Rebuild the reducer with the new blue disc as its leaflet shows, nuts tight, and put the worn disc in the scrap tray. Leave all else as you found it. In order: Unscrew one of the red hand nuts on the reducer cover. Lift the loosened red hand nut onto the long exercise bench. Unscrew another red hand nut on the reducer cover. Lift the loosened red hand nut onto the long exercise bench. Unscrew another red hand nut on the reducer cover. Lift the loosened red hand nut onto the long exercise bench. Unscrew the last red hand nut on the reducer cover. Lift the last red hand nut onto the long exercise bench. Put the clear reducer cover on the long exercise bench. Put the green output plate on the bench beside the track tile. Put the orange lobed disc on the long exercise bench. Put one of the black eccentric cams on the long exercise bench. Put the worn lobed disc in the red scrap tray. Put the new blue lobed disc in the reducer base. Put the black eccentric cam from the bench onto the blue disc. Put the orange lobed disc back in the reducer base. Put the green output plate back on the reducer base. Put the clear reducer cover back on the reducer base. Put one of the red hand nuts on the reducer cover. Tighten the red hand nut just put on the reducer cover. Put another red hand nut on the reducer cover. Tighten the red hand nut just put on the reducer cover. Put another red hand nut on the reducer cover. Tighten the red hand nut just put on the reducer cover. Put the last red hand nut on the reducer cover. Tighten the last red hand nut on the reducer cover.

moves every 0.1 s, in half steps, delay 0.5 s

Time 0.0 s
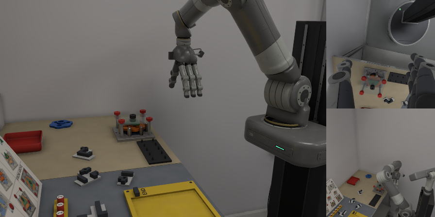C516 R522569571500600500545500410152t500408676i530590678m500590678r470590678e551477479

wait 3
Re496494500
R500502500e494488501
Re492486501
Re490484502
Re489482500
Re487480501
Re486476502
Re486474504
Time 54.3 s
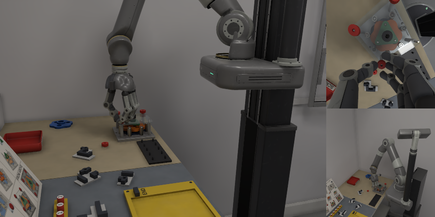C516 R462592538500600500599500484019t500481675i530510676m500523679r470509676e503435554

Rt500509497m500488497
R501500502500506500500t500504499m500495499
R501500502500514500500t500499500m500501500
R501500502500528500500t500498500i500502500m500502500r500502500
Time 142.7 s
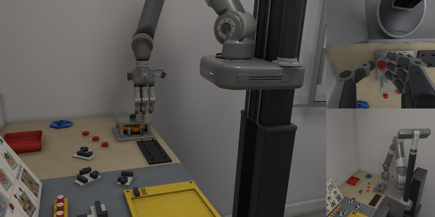C516 R481592574500600500501500400031t500472676i530525678m500526678r470525678e517431571

R502500499500608500500
R500500497500610500500
R500500497500610500500
R500500497502608499500
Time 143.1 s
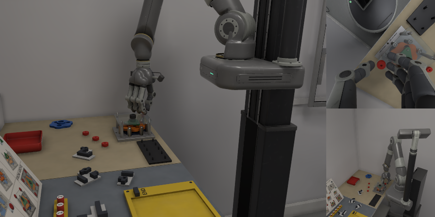C516 R481592574500600500426500433031t500472676i530526678m500526678r470526678e514430564

R499500498500608500500
R499500498500608500500
R500500500500608500500
R499500498500608500500e482506455
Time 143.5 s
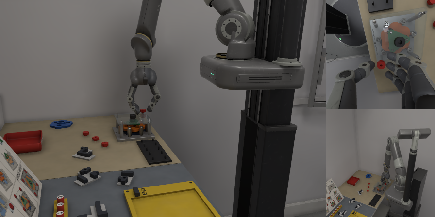C516 R481592573500600500400500501031t500472676i530526678m500526678r470526678e512430559

R499500498500610500500
R497500500500608500500
R497500500500608500500
R497500500502608499500
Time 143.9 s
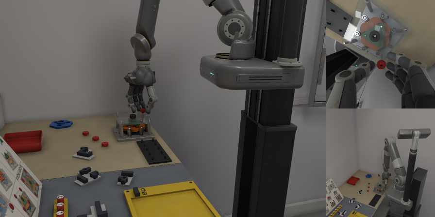C516 R481592573500600500443500582031t500472676i530526678m500526678r470526678e507430550

R499500498502610499500
R500500500500610500500
R500500503500608500500
R500500503502608499500
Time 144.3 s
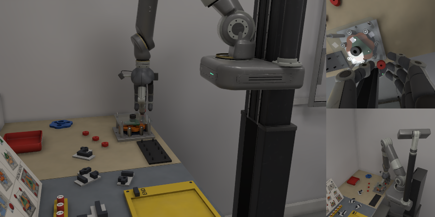C516 R481592573500600499523501597031t500472676i530526678m500526678r470526678e503432540

R498500501502608499500
R500500500501610502500
R501500502501610502500e485526455
R503500503500608500500
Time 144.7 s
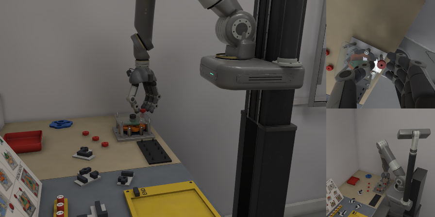C516 R481592573500600499583500556031t500472676i530526678m500526678r470526678e500435531

R501502502500606500500
R500502500500584500500
R500500500500556500500
R500500503500530500500
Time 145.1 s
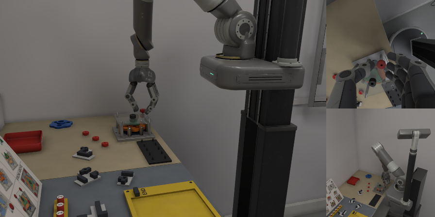C516 R480592573500600500597500475031t500472676i530526678m500526678r470526678e495441520

R501500502
hold
hold
R500500500500498500500t500504500i500497500m500497500r500497500
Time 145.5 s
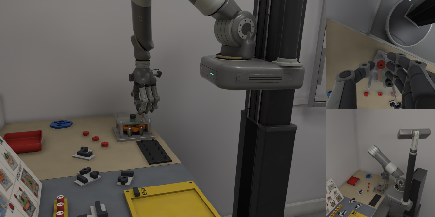C516 R480592573499600500554500416031t500472676i530526678m500526678r470526678e492448509

R500500500500496500500t500512500i500488500m500488500r500488500
R500500500500492500500t500512500
R500500500500488500500t500501500i500500499m500500499r500501500
R498500501500472500500t500501498i500503499m500499498r500504499
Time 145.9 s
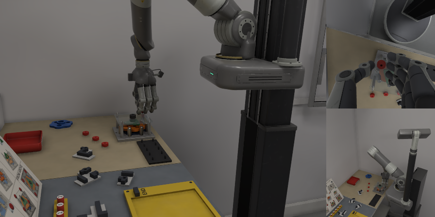C516 R481592574500600500550500414031t500472676i530526678m500526678r470526678e492449509

R500502500500450500500t500506496i500502499m500497497r500502499
R500500500500424500500t500509496i500498499m500494498r500498499
R500498500500402500500t500508497r500497499
R502498499500390500500t500509497i500496499m500492498r500496499
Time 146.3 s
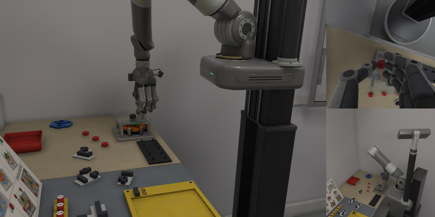C516 R481592573500600500555500417021t500478677i530516678m500522679r470517678e492448509

R502498499500386500500e520466554
R502498499500384500500m500491498
R502498499500384500500i500498500r500498500
R502498499500386500500
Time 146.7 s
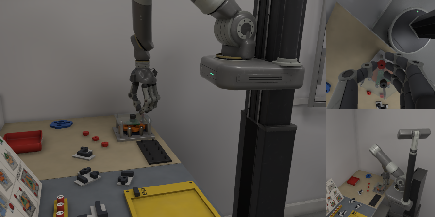C516 R480592573500600500591500458021t500480675i530518677m500523678r470519677e494443516

R503500500500386500500t500509497
R503500500500386500500i500499500m500490498r500499500
R503498500500386500500
R501498502498386501500
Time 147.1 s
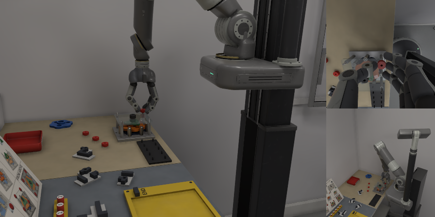C516 R480592573500600500594500534020t500480675i530516676m500523678r470516676e497438525

R501500502497386500500
R501500502499384498500
R501500502500384500500
R501500502500386500500
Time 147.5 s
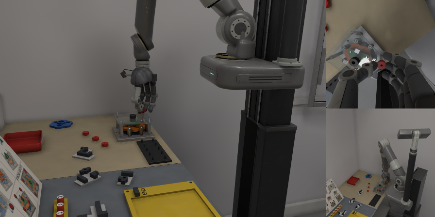C516 R481592572500600501523499597020t500480675i530514676m500523679r470515676e503432538

R500500503500386500500
R498500501499386498500
R498500501499386498500
R498500501499386498500t500510497i500499500m500489497r500499500
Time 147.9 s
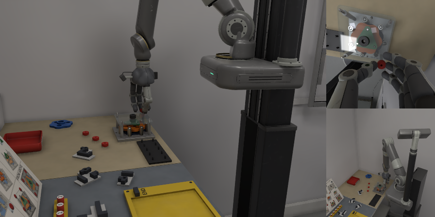C516 R481592573500600500439500580020t500480675i530514676m500523679r470514676e507430548

R498500501499386498500
R498500501500386500500
R498502501498386501500
R500502500499386498500
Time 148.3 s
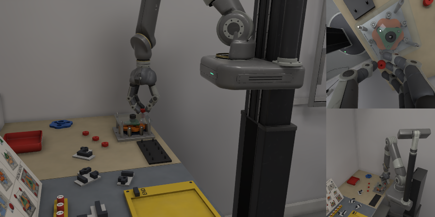C516 R482592573500600501400500504020t500480675i530514676m500523679r470514676e510429556

R497502500499386498500
R499500498500386500500i500499500m500487496r500499500
R499500498500386500500
R499502498500386500500
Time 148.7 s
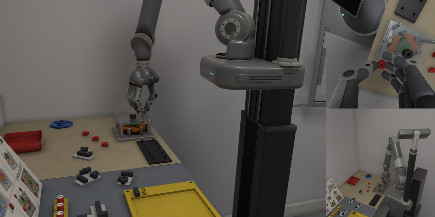C516 R481592574500600500434500425019t500481675i530513676m500523679r470514676e514430564

R499502498500388500500
R502500499500388500500
R502500499500390500500
R500502497500412500500
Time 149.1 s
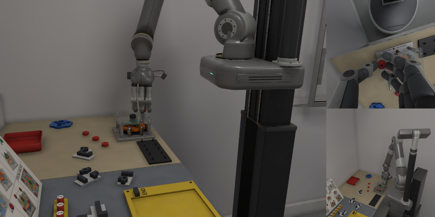C516 R481591574500600500506500400019t500481675i530513676m500523679r470513676e517430569

R500500500500442500500
R502492499499470498500
R500480500500494500500
R498464501500524500500
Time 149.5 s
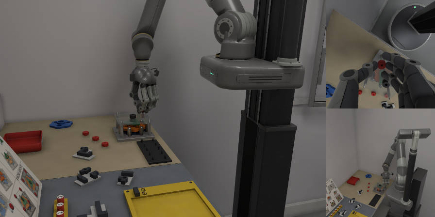C516 R480591573500600500586500449019t500481675i530512676m500523679r470513676e521432579

R496454501500548500500
R477460504500566500500
R455474510500578500500
R429488516500592500500
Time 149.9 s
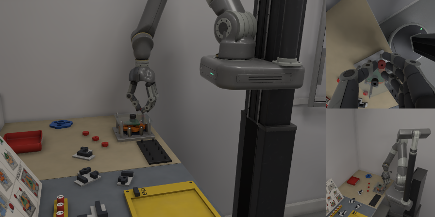C516 R480590573500600500597500475019t500481675i530512676m500523679r470513676e523433582

R411496519500602500500
R402500521500608500500
R401500523500610500500
R402500521500610500500m500486495
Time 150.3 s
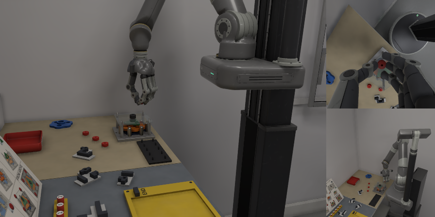C516 R477582574500600500579500439019t500481675i530512676m500524679r470513676e528428577

R402502521501610502500
R408510519501610502500
R419520517501610502500
R442538513501608502500
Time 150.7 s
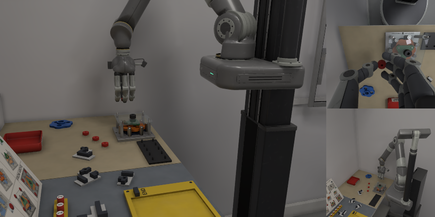C516 R455581579501600500502500400019t500481675i530512676m500524679r470513676e515434574

R463556509501606502500
R481576506501606502500
R494592502501604502500
R501586502501572502500
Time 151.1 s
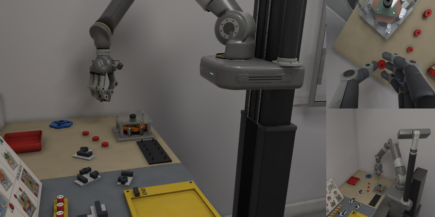C516 R435583583501600499426500433019t500481675i530512676m500523679r470513676e501442568

R504570499501532502500
R504546502501510502500
R503524500
R502510499
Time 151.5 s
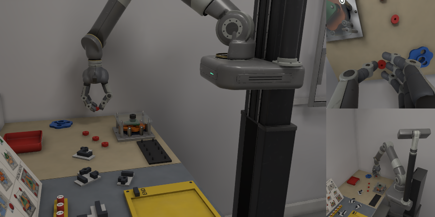C516 R429599584501600499400501508019t500481675i530512676m500523679r470513676e489454563

hold
hold
hold
Rt500507498m500488496
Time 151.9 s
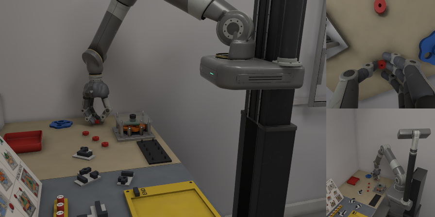C516 R429610585501600500403501523019t500481675i530512676m500523679r470513676e484462563

R500498500t500502499m500495499
Rt500499500i500501500m500501500r500501500
R500496500t500498500i500502500m500502500r500502500
R500488500t500497500i500504500m500503500r500504500
R500476500t500496499i500505500m500504499r500505500
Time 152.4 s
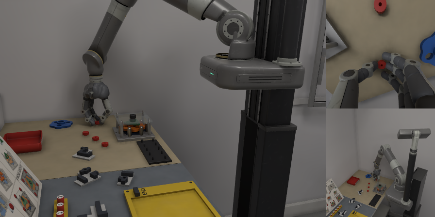C516 R429610585500600500403500523019t500481675i530512676m500523679r470513676e484462563

R500458500t500493500i500510501m500505499r500510501
R500440500i500510501m500502499r500509501
R500424500i500508501m500499499r500508501
R500416500m500497500r500504501
